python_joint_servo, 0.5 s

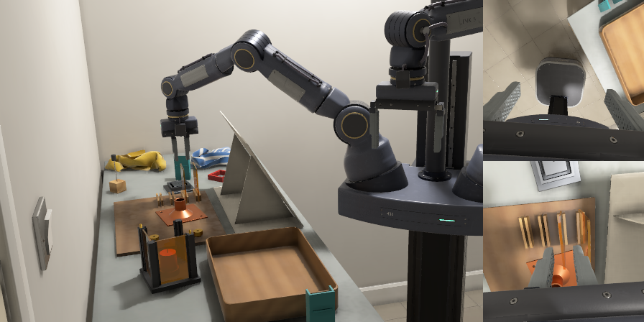R joints 74 35 -31 61 21 68 -138, 54 -757 153, -1 0 -100, -60 80 0, 24. L joints -37 32 0 75 -16 86 39, 446 2 354, 0 0 -100, 0 -100 0, 110. Torso joints 593. Base. Camera 1642 215 700, -86 -41 -30, -42 91 -6
right.servo_j([1.293, 0.605, -0.537, 1.067, 0.359, 1.191, -2.414])
right.gripper.move(0.024)
left.servo_j([-0.638, 0.556, -0.006, 1.302, -0.277, 1.500, 0.682])
left.gripper.move(0.110)
torso.move(0.593)
base.move(0.000, 0.000, 0.000)

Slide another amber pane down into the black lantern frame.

right.servo_j([1.304, 0.670, -0.510, 1.107, 0.378, 1.090, -2.424])
